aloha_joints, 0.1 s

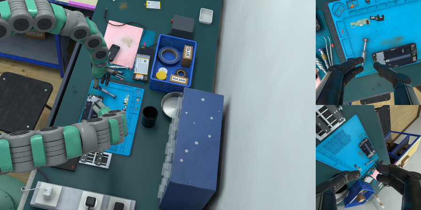R joints -26 11 23 18 1 23 -123, 641 -11 209, -2 63 -78, -49 67 55, 31, tips 0 -25 130, 12 24 131, -12 24 131. L joints -2 15 5 20 -1 18 43, 686 217 78, 6 -10 -99, -68 -73 3, 21, tips 0 20 145, 12 -18 147, -12 -18 147. Camera 455 -762 1531, 26 48 -84, 95 -29 13
[-0.029, 0.254, 0.081, 0.345, -0.019, 0.315, 0.748, 0.17, 0.000, 0.020, 0.145, 0.012, -0.018, 0.147, -0.012, -0.018, 0.147, -0.461, 0.187, 0.410, 0.313, 0.014, 0.399, -2.139, 0.25, 0.000, -0.025, 0.130, 0.012, 0.024, 0.131, -0.012, 0.024, 0.131]

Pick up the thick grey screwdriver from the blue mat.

[-0.029, 0.254, 0.081, 0.345, -0.019, 0.315, 0.748, 0.20, 0.000, 0.022, 0.145, 0.012, -0.021, 0.147, -0.012, -0.021, 0.147, -0.461, 0.187, 0.409, 0.313, 0.014, 0.399, -2.139, 0.25, 0.000, -0.025, 0.130, 0.012, 0.024, 0.131, -0.012, 0.024, 0.131]
